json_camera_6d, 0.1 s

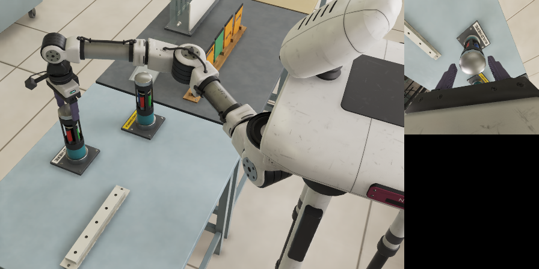R -405 -76 1402, -5 69 72, -68 -55 48, 72. Base. Camera 1205, 5 -69 -72
{"arm": {"position": [-0.405, -0.076, 1.402], "rotation": [-0.728, 0.470, -0.500, -0.684, -0.546, 0.483], "gripper": 0.072}, "base": [0.000, 0.000, 0.000]}

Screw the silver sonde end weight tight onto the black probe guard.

{"arm": {"position": [-0.405, -0.076, 1.402], "rotation": [-0.346, 0.665, -0.662, -0.937, -0.279, 0.210], "gripper": 0.072}, "base": [0.000, 0.000, 0.000]}
